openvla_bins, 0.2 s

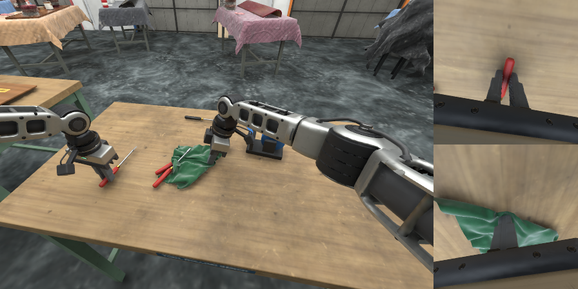R -19 52 616, -28 74 62, 2 64 -76, 0. L -334 97 559, 0 73 68, -97 -18 19, 13. Base. Camera 1321, 0 -74 -68

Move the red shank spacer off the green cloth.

128 128 128 128 128 128 1 128 131 131 128 128 128 15 128 128 128
